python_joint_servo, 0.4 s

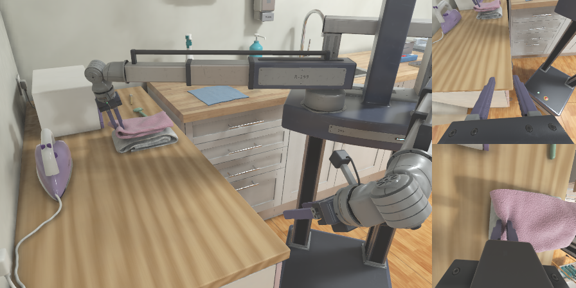R joints 72 180 180 -15 -96 62, 215 -887 957, -28 3 -96, -68 70 22, 10. L joints -18 146 155 48 -108 74, 592 -188 1036, -52 -58 -63, -74 67 0, 40. Torso joints 697. Camera 1150 -177 1472, -84 -29 -47, -33 95 0
right.servo_j([1.263, 0.180, 0.180, -0.258, -1.682, 1.078])
right.gripper.move(0.010)
left.servo_j([-0.319, 0.146, 0.155, 0.846, -1.890, 1.300])
left.gripper.move(0.040)
torso.move(0.697)

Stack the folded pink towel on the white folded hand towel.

right.servo_j([1.262, 0.180, 0.180, -0.259, -1.687, 1.077])
right.gripper.move(0.006)
left.servo_j([-0.319, 0.146, 0.155, 0.847, -1.890, 1.300])
torso.move(0.701)
